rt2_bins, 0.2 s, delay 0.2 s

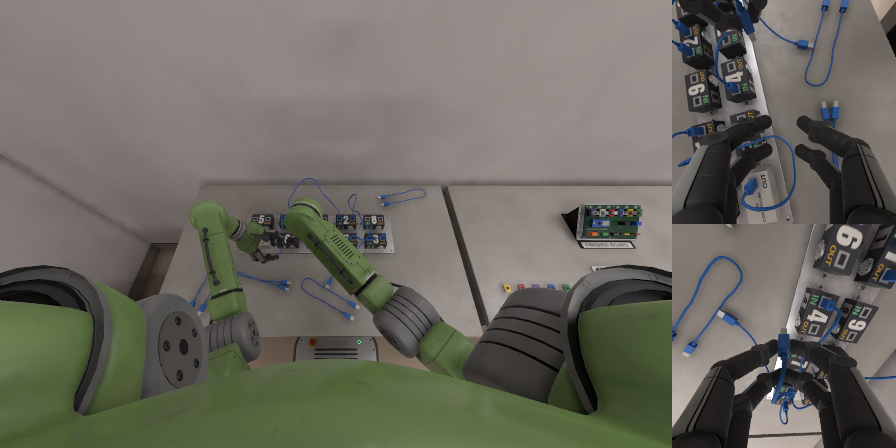R 415 38 140, 16 -15 -98, 96 26 12, 6, tips 19 -11 146, 18 11 146, -18 5 145, -18 -4 145. L 402 213 125, 1 -44 -90, -95 27 -14, 27, tips 19 21 146, 18 -21 146, -18 -21 146, -18 21 146. Base. Head 0 60. Camera 98 1 840, 49 0 -87, 0 -100 0

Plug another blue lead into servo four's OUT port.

0 153 128 114 118 132 113 255 128 128 128 128 128 128 128 128 128 128 128 128 128 129 128 128 128 128 201 128 128 128 128 128 128 128 128 128 128 128 128 128 128 128 128 128
